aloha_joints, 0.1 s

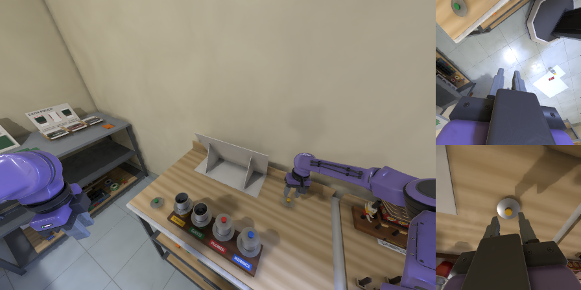R joints 113 60 40 81 -52 -74 49, 529 -454 86, 0 0 -100, -29 -96 0, 42. L joints 153 72 43 125 -31 -114 1, 391 298 303, 0 0 -100, -99 -14 0, 21. Torso joints 761. Base. Camera 136 -15 714, 80 -14 -58, -18 -98 0
[2.676, 1.264, 0.751, 2.176, -0.543, -1.988, 0.023, 0.23, 1.968, 1.045, 0.698, 1.409, -0.899, -1.298, 0.858, 0.45, 0.761, 0.000, 0.000, 0.000]

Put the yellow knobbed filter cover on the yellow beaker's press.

[2.675, 1.262, 0.752, 2.175, -0.543, -1.986, 0.022, 0.23, 1.907, 1.025, 0.697, 1.380, -0.917, -1.225, 0.825, 0.45, 0.761, 0.000, 0.000, 0.000]
